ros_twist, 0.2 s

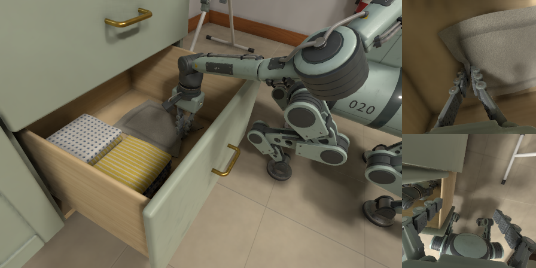R 551 73 345, 0 0 -100, 0 -100 0, 116. L 509 298 21, 7 0 -100, 100 -1 7, 10. Camera 236 795 545, 28 -67 -68, -88 -47 10

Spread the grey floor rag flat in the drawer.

right_twist: {linear: {x: 0.000, y: 0.000, z: 0.000}, angular: {x: 0.00, y: 0.00, z: 0.00}}
right_gripper: {position: 0.116}
left_twist: {linear: {x: 0.010, y: 0.001, z: 0.001}, angular: {x: -0.01, y: 0.02, z: 0.00}}
left_gripper: {position: 0.005}
